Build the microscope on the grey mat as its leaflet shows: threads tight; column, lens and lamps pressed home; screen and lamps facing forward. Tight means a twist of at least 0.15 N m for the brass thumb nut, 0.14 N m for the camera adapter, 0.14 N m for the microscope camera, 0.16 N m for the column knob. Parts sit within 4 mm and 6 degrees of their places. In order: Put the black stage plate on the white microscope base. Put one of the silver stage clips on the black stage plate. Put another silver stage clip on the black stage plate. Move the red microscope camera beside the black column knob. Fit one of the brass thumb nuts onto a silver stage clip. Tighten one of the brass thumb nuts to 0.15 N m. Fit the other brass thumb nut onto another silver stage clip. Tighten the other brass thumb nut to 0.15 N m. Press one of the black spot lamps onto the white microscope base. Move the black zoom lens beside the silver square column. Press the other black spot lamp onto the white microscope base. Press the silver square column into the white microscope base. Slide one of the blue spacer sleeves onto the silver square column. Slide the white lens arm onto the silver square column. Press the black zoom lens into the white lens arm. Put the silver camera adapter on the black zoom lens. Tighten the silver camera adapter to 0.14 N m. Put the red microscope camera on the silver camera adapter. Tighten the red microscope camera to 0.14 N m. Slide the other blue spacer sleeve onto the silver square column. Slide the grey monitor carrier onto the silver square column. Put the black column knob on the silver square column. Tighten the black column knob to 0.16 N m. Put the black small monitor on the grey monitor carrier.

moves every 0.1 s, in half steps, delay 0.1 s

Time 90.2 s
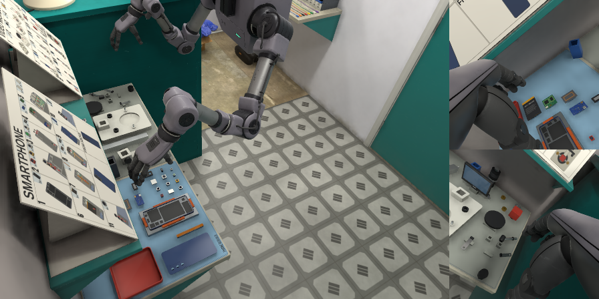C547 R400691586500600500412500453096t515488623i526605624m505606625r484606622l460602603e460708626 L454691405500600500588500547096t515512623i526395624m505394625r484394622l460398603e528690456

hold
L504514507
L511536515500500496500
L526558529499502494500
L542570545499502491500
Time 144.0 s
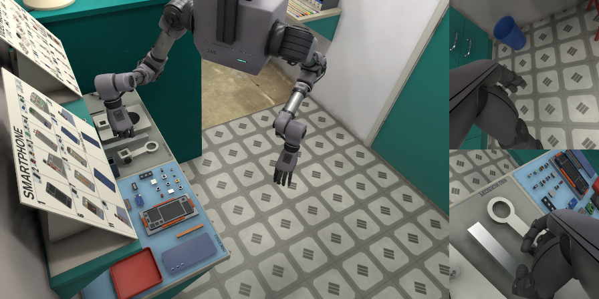C547 R409732483476595522554532422009t516530609i522563610m505544574r489540566l473538560e431708560 L580773473524594525549466580096t515512623i526395624m505394625r484394622l460398603e606684547

R501488486498518504500
R500494493498508501500
hold
hold
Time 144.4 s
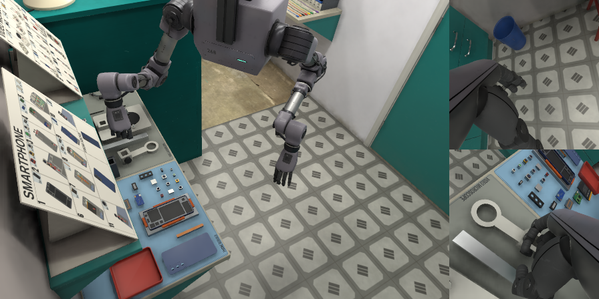C547 R409730481477595522547531417009t516530609i522563610m505544574r489540566l473538560e433710557 L580773473524594525549466580096t515512623i526395624m505394625r484394622l460398603e606684547

hold
R500498500
R500490500e502492499 L500490500e500490500
R500474500e503476498 L500474500e500474500
R500458500e502462499 L500458500e500460500
R500450500e497456499 L500450500e501454502
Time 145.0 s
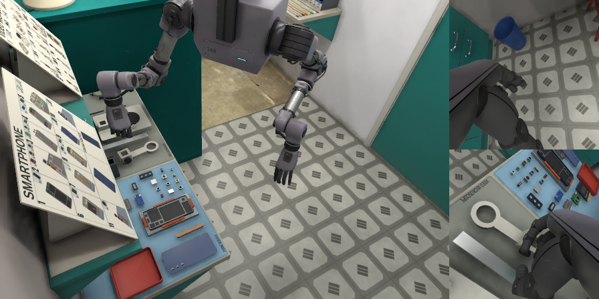C547 R410726481477595522547531418009t516530609i522563610m505544574r489540566l473538560e433705556 L580769473524594525549466580096t515512623i526395624m505394625r484394622l460398603e606679547

R498452501e496456500 L500452500e503456501
R498456501e500458500 L500458500e500458500
R500470500e510464501 L500472500e496466498
L499488498
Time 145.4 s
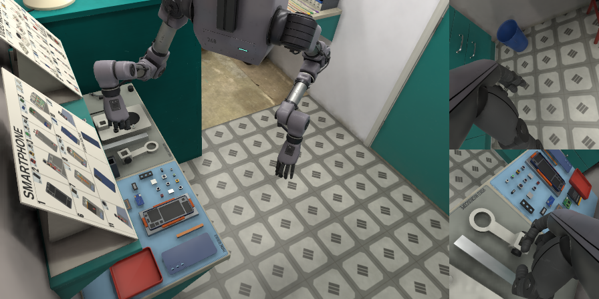C547 R409716481477595522547531418009t516530609i522563610m505544574r489540566l473538560e433695557 L580759473524594525549466580096t515512623i526395624m505394625r484394622l460398603e606669547

hold
hold
L501498502
hold
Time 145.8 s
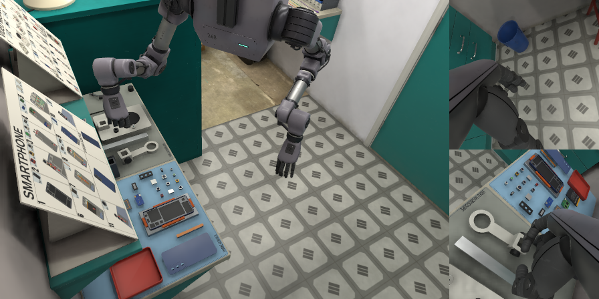C547 R409715481477595522547531418009t516530609i522563610m505544574r489540566l473538560e433695557 L580758473524594525549466580096t515512623i526395624m505394625r484394622l460398603e606669547

B499500499
B496502490
B491504475
B485508459
B480511445
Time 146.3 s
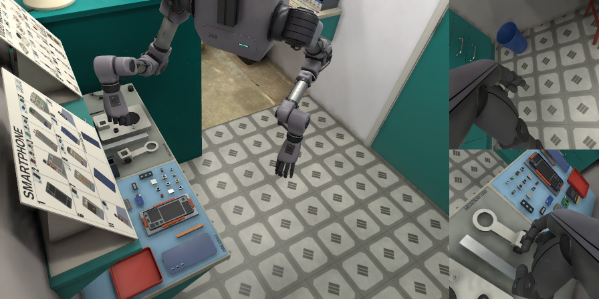C547 R409715488478595523543531415009t516530609i522563610m505544574r489540566l473538560e439695565 L579758471525594524553466578096t515512623i526395624m505394625r484394622l460398603e611669544

B478512437
B477513434
B478512437
B481510447
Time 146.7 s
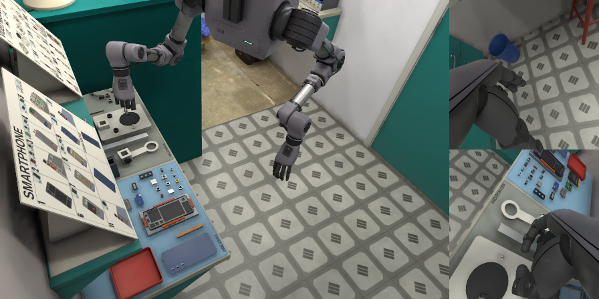C547 R414715516483595527526531409009t516530609i522563610m505544574r489540566l473538560e457695586 L577758467529594519567466566096t515512623i526395624m505394625r484394622l460398603e622669532

B485508459
B491504476
hold
hold
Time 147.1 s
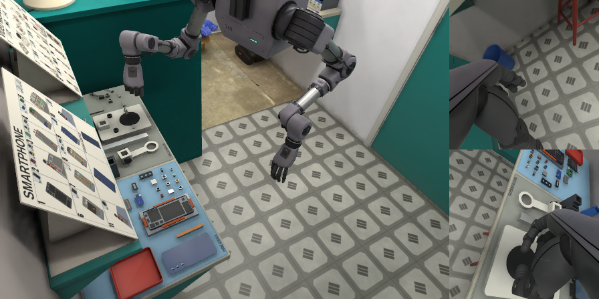C547 R419715531486595529517531406009t516530609i522563610m505544574r489540566l473538560e467695595 L576758465531594515573466559096t515512623i526395624m505394625r484394622l460398603e626669526

hold
hold
hold
hold
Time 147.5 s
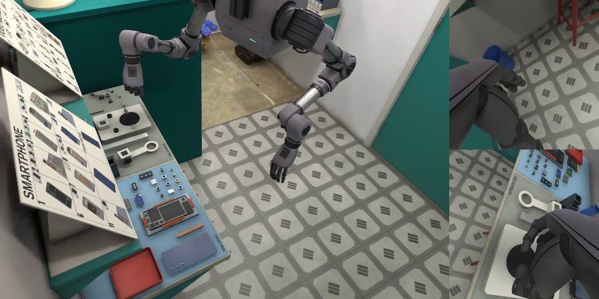C547 R419715531486595529517531406009t516530609i522563610m505544574r489540566l473538560e466695594 L576758465531594515573466559096t515512623i526395624m505394625r484394622l460398603e626669527

R495494503501508502500
R488490507501518502500
R481496511502528503500
R477504516501534506500
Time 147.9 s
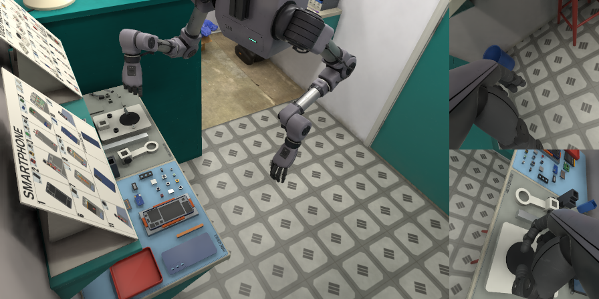C547 R417714532487594531508532405009t516530609i522563610m505544574r489540566l473538560e465694595 L576758465531594515573466559096t515512623i526395624m505394625r484394622l460398603e626669527

R478512517501536506500
R474514519501538506500
R474516519501538509500
R473516520501538509500
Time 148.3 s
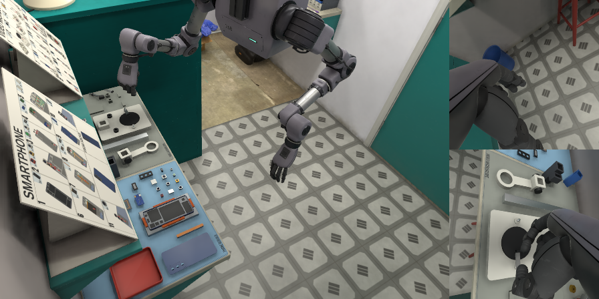C547 R412716536493594534480532408009t516530609i522563610m505544574r489540566l473538560e467693599 L576758465531594516573466559096t515512623i526395624m505394625r484394622l460398603e626669527

R475518521501536509500
R473518525500536512500
R474516524500536512500
R474516527500538512500
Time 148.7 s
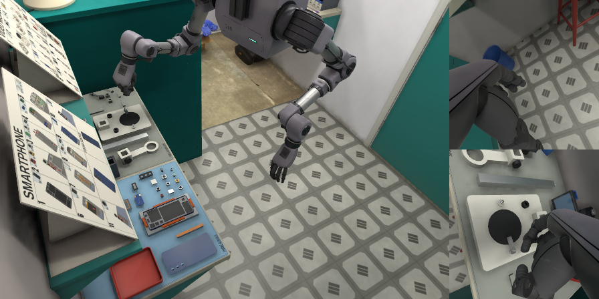C547 R406720541496593536453530417009t516530609i522563610m505544574r489540566l473538560e469693601 L576758465531594515573466559096t515512623i526395624m505394625r484394622l460398603e626669527

R473516525501536513500
R474516527501536513500
R475516526500536512500
R476516527500536512500
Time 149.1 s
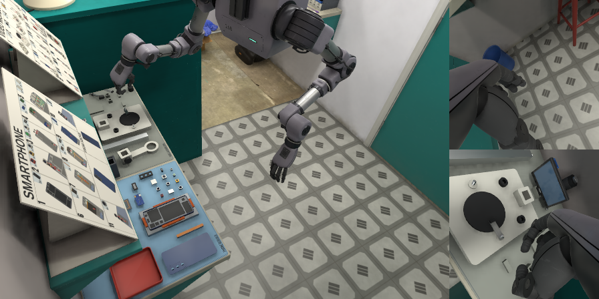C547 R400723547498593537429524434009t516530609i522563610m505544574r489540566l473538560e471693602 L576758465531594515573466559096t515512623i526395624m505394625r484394622l460398603e626669527

R475516526500536512500
R477516525500536512500
R474514524500538512500
R474512524499536510500
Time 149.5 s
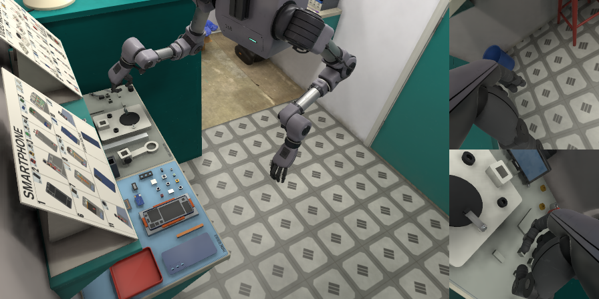C547 R395727552501593536412517456009t516530609i522563610m505544574r489540566l473538560e473694601 L576758465531594515573466559096t515512623i526395624m505394625r484394622l460398603e626669527

R476514523499536510500
R477514525499536510500
R477514525498538508500
R474512524500538507500
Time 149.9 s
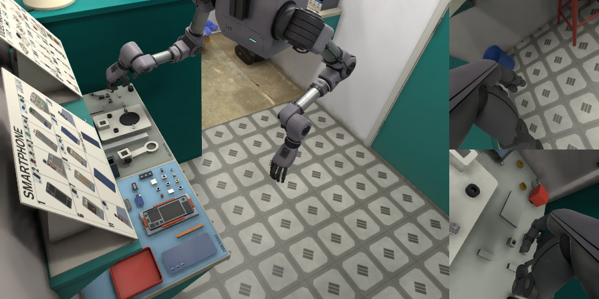C547 R390730557504594534402511482009t516530609i522563610m505544574r489540566l473538560e471695599 L576758465531594515573466559096t515512623i526395624m505394625r484394622l460398603e626669527

R473512522501538509500
R476512523499536510500
R474510524498536508500
R474508527501536509500
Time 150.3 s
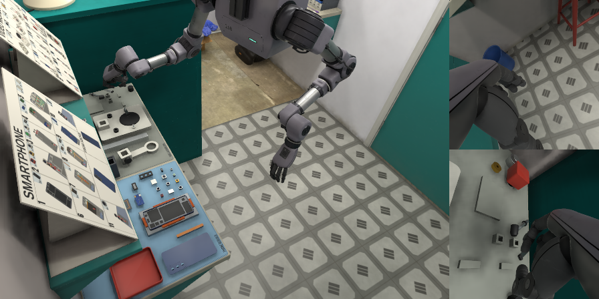C547 R384733562508595531401505511009t516530609i522563610m505544574r489540566l473538560e468695596 L576758465531594515573466559096t515512623i526395624m505394625r484394622l460398603e626669527

R474508524499536510500
R477510525499536510500
R475510526500538512500
R475508526501536513500
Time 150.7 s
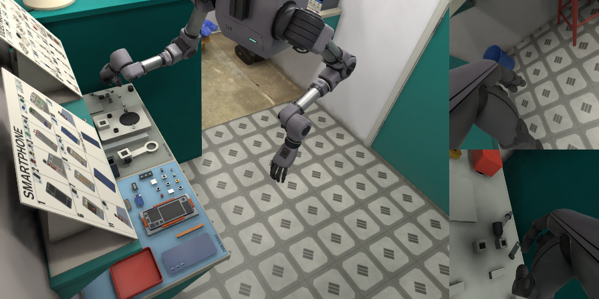C547 R379735568509596527408498538009t516530609i522563610m505544574r489540566l473538560e464695592 L576758465531594515573466559096t515512623i526395624m505394625r484394622l460398603e626669527

R477512525501536513500
R479516528503534512500
R485520522502526511500
R491522517501518506500
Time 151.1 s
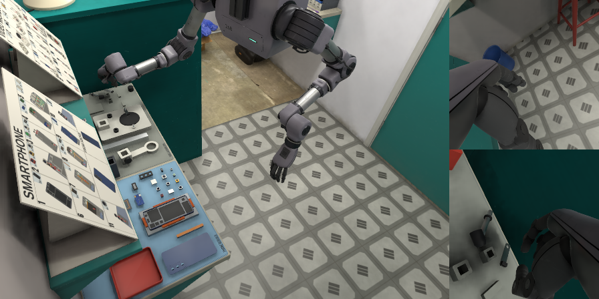C547 R374738574507596526421490561009t516530609i522563610m505544574r489540566l473538560e460694589 L576758465531594515573466559096t515512623i526395624m505394625r484394622l460398603e626669527

R497514506499508503500
R498504501501502502500
hold
hold
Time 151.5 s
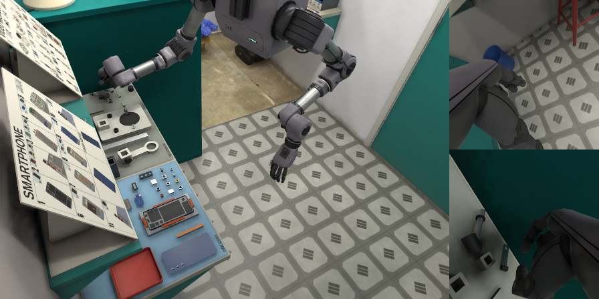C547 R373740575507596526425488565009t516530609i522563610m505544574r489540566l473538560e460694587 L576758465531594515573466559096t515512623i526395624m505394625r484394622l460398603e626669527

R501520502
R502538503
R505542504
R503536505t500502500i500498500
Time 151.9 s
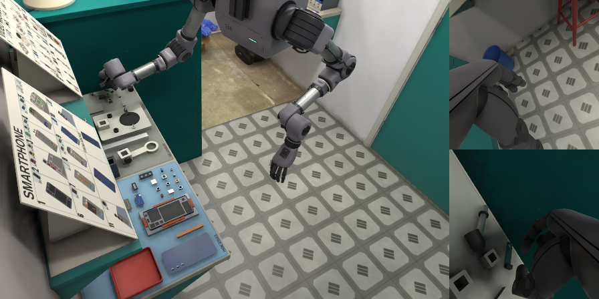C547 R373746575507596526425488565009t516530609i522563610m505544574r489540566l473538560e461695586 L576758465531594515573466559096t515512623i526395624m505394625r484394622l460398603e626669527

R500530504t500505500i500495500
R501522502
Rt500504500i500495500
Ri500495500
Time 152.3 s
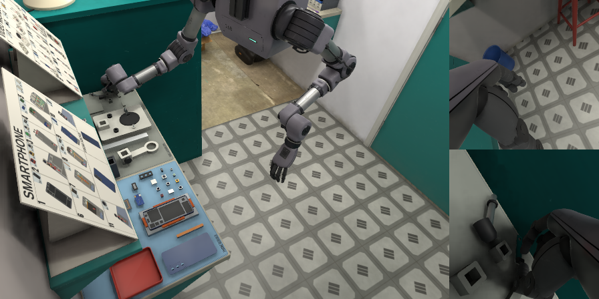C547 R373750576506596526425488565004t514533609i522559610m505544574r489540566l473538560e461696585 L576758465531594515573466559096t515512623i526395624m505394625r484394622l460398603e626669527

Rt501503500i499495500
Rt501504500i500495500
Rt501504500i500495500
R502506503t501505500i500499500
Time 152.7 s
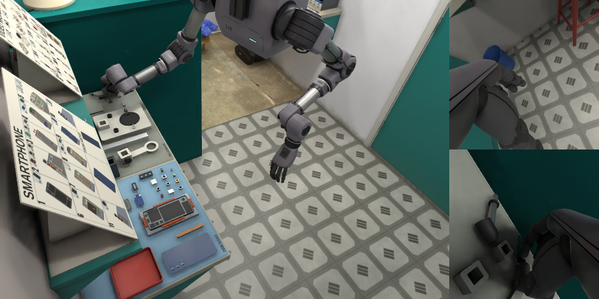C547 R373751576507597525425488565000t515535609i521553610m505544574r489540566l473538560e461696585 L576758465531594515573466559096t515512623i526395624m505394625r484394622l460398603e626669527

Rt501501499i500499499
Rt501504497i500497497m500500499r500500499l500500499
R502502503500498500500i499495497m500500497r500500497l500500497
R502480503t501505498
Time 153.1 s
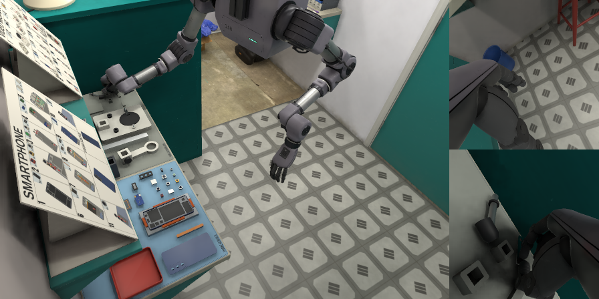C547 R373751576507597525425488565000t515536608i521552609m505544573r489540565l473538559e462696585 L576758465531594515573466559096t515512623i526395624m505394625r484394622l460398603e626669527

R503458501500494500500m500500497r500500497
R503460489500482500500t501506498i499494497m500500497r500500497l500500498
R505476481500468500500t501507497m500500497l500500498
R509488476501462502500t502508497i500493496m500500497r500500497l500500498
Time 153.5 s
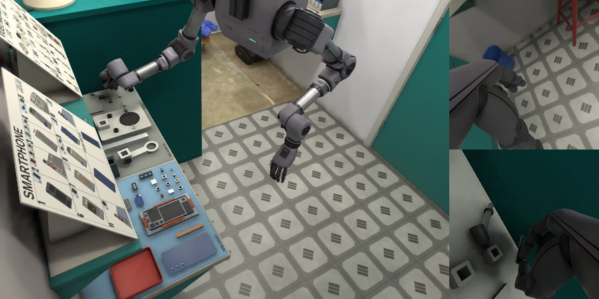C547 R374743574503597526417488554000t515536609i521552610m505544569r489540561l473538556e464695590 L576758465531594515573466559096t515512623i526395624m505394625r484394622l460398603e626669527

R509494476501462502500t502509496i500492495m500500497l500500498
R510498473500462500500i499491495m500500497r500501497l500501498
R510500473500462500500
R513500470498462501500m500500497r500501498l500501498
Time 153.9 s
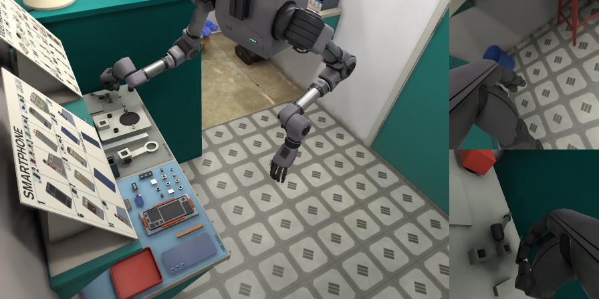C547 R376743568495596526405487528000t515536609i521552610m505544566r488541558l473539553e470696595 L576758465531594515573466559096t515512623i526395624m505394625r484394622l460398603e626669527

R513500467497462499500
R518502462496462498500t502510495m500501498r500501499l500501498
R521504460498462497500
R523504459499464498500
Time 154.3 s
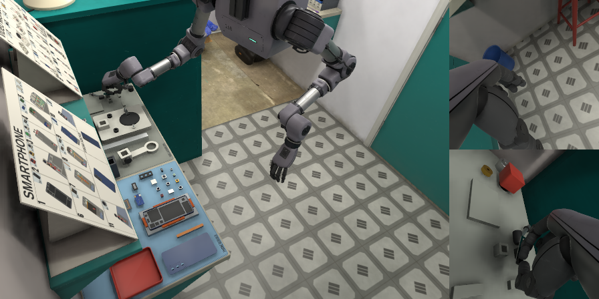C547 R379743560489597523401489499000t515536609i521552610m505545563r488542557l472540551e475696598 L576758465531594516573466559096t515512623i526395624m505394625r484394622l460398603e626669527

R524506458499464498500
R526510457500462500500m500500499r500501499
R525518460499464503500
R519532473499476503500
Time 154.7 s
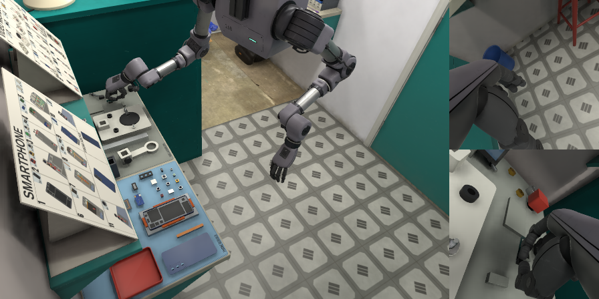C547 R385745551483597519405488472000t515536609i521552610m505545563r488543556l472540551e481697598 L576758465531594515573466559096t515512623i526395624m505394625r484394622l460398603e626669527

R509540488498488501500
R501526497
R500508500500500500500
hold
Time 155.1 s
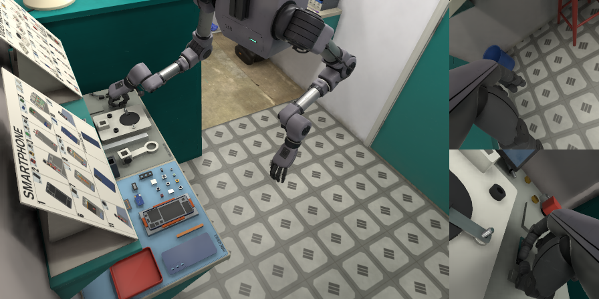C547 R386750549481596518406488467000t514536609i521552610m505545562r488543556l472540551e483698596 L576758465531594516573466559096t515512623i526395624m505394625r484394622l460398603e626669527

hold
R501508502
R501512502
R500500500500500500500
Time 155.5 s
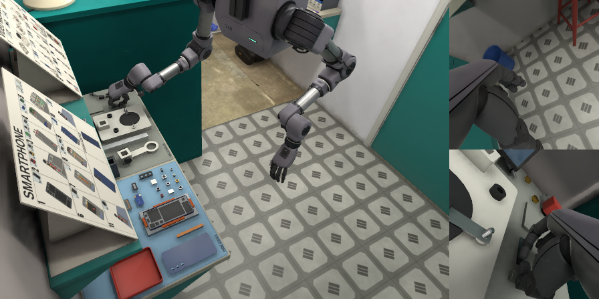C547 R386750549481596518406488467000t514536608i521552610m505545562r488543556l472540551e483698596 L576758465531594516573466559096t515512623i526395624m505394625r484394622l460398603e626669527

hold
hold
hold
hold
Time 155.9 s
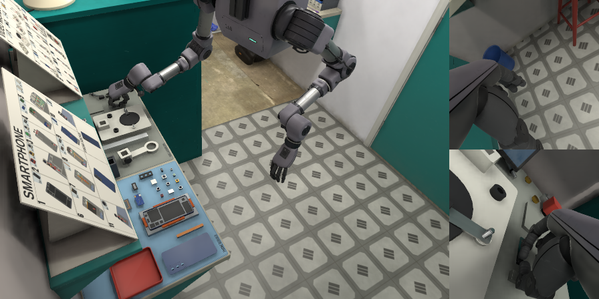C547 R386750549481596518406488467000t514536609i521552610m505545562r488543556l472540551e483698596 L576758465531594515573466559096t515512623i526395624m505394625r484394622l460398603e626669527

hold
Rt502507497i500493495
R501498502t501502499i500497498
Rt500499500i500501500
hold
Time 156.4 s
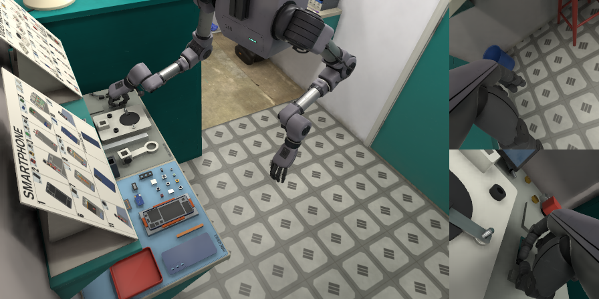C547 R386750549481596518406488467000t514536609i521552610m505545562r488543556l472540551e483698597 L576758465531594515573466559096t515512623i526395624m505394625r484394622l460398603e626669527

R500498500t500499500i500502500
R499494498t500497500i500504500m500499503r500499502l500499502
R500488500t501494500i501508500m500499507r500498506l500499504
R500482500t501492501i501510500m500498507r500498507l501498505
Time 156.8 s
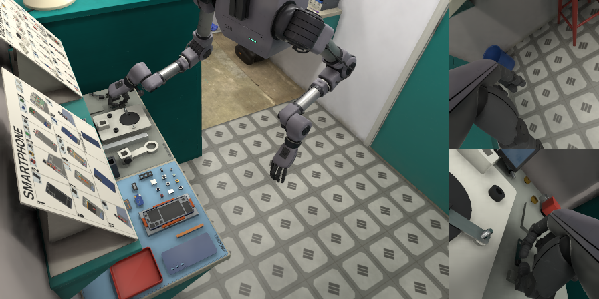C547 R386748549481596518406488467002t514533609i522556610m505544565r488542558l473539553e483698597 L576758465531594515573466559096t515512623i526395624m505394625r484394622l460398603e626669527

R498476501t501495500m500499507r500498506l500499505
R500474500t500498500m500500505r500499505l500499504
R500484500t500501499m500501504l500500503
hold
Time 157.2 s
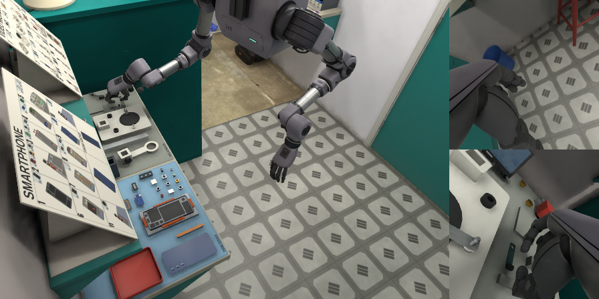C547 R386744549481596518406488467010t515528609i522564610m505543573r489540565l473538558e482697599 L576758465531594516573466559096t515512623i526395624m505394625r484394622l460398603e626669527

Rl500500501
hold
R500498500500502500500t500499500i500501499
R500488500497508499500i500502499
R498480501497516499500
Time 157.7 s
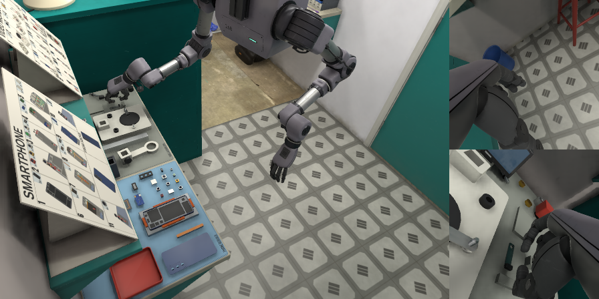C547 R386743549482597518406488470011t515529608i522564609m505544574r489540566l473538559e482697599 L576758465531594515573466559096t515512623i526395624m505394625r484394622l460398603e626669527

R498482504496524500500i500501500
R498488501493532500500
R500494500493536500500
R500498500494536501500
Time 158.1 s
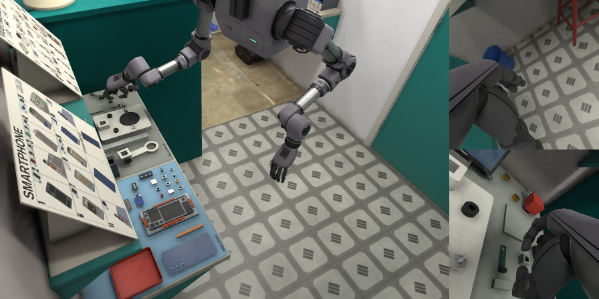C547 R386740549486597517401487492012t515528608i523565609m505544574r489540566l473538559e481698594 L576758465531594515573466559096t515512623i526395624m505394625r484394622l460398603e626669527

R501500502494536501500
R501502502494534501500
R502500499495536503500
R502500499495536503500
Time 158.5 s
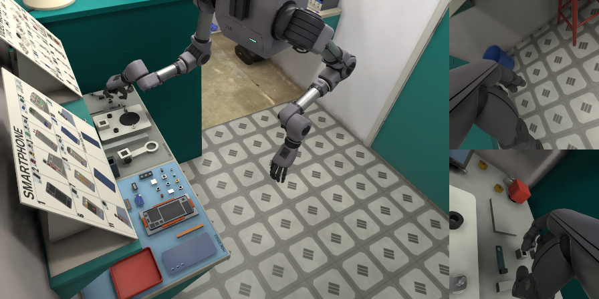C547 R386740550489598516403486520012t515528608i523565609m505544574r489540566l473538559e481700586 L576758465531594515573466559096t515512623i526395624m505394625r484394622l460398603e626669527

R502500499495536503500
R502500499497536502500
R502500499495534503500
R500500500494534501500
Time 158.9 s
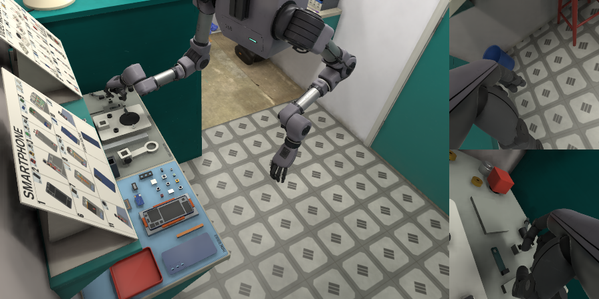C547 R387740549491599514412485545012t515528608i523565609m505544574r489540566l473538559e480701579 L576758465531594515573466559096t515512623i526395624m505394625r484394622l460398603e626669527

R499498503494536501500
R498498501493536500500
R500498500493536500500
R500496500493534500500
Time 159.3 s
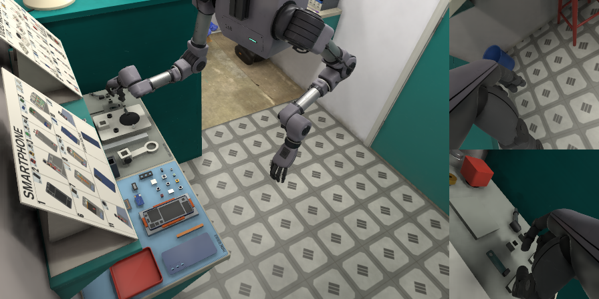C547 R387740549494599510428488568012t515528608i523565609m505544574r489540566l473538559e476701573 L576758465531594515573466559096t515512623i526395624m505394625r484394622l460398603e626669527

R500494500493534500500
R500494500495534499500
R500494500495536499500
R503496501496536500500
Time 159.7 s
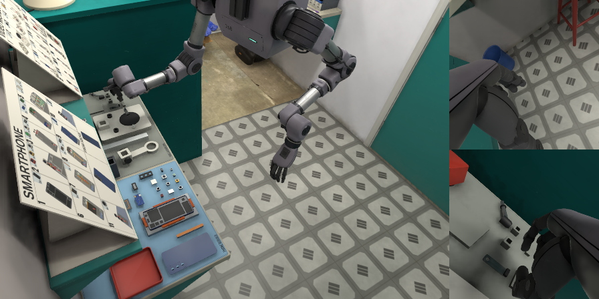C547 R387739549496600506449493586012t515528608i523565609m505544574r489540566l473538559e470700569 L576758465531594515573466559096t515512623i526395624m505394625r484394622l460398603e626669527

R504498500496536500500
R503502498497534499500
R502510499497526499500
R502516499497516499500
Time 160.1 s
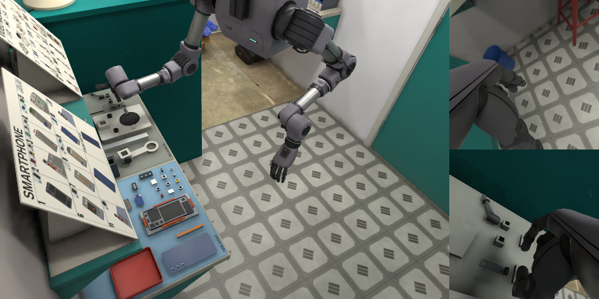C547 R388739549497600504471495596012t515528608i523565609m505544574r489540566l473538559e466699565 L576758465531594515573466559096t515512623i526395624m505394625r484394622l460398603e626669527

R503514501500508500500
hold
hold
R498498501500500500500
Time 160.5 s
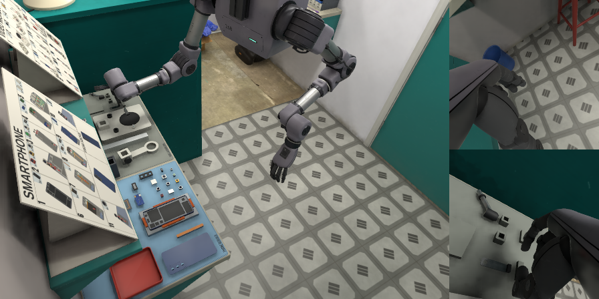C547 R388741549497600504475495597012t515528608i523565609m505544574r489540566l473538559e466699564 L576758465531594515573466559096t515512623i526395624m505394625r484394622l460398603e626669527

R500502500
R500520500
R500536500
R499540503
